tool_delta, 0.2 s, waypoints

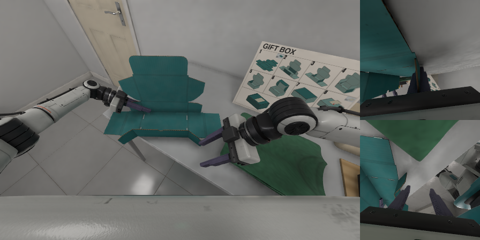R 84 410 152, -53 85 2, -3 0 -100, 66. L -164 477 411, 87 50 -2, 3 0 100, 3. Base. Head 0 54. Camera 496, 0 81 58, 100 0 0

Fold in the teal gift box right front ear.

R535503533500495500500 L505499504500501499501 B500500500 E499500
